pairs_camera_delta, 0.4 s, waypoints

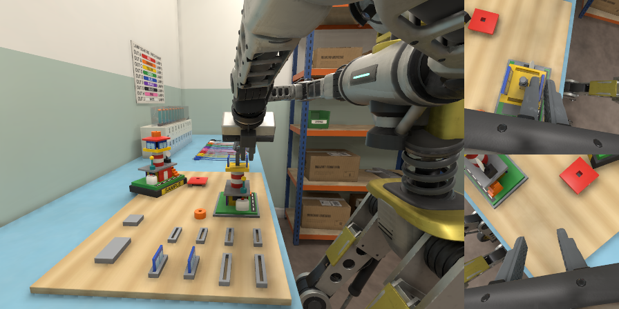R 35 -23 787, -27 94 -22, -84 -12 53, 42. L 38 1 570, 3 63 77, 100 2 -5, 9. Base. Camera 274, 0 -98 -22

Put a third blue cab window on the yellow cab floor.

L: position x=-3 y=-16 z=-21 rotation rx=-0.1 ry=+0.0 rz=+0.0 grip=+1 | base forward=+0 left=+0 turn_left=+0.0
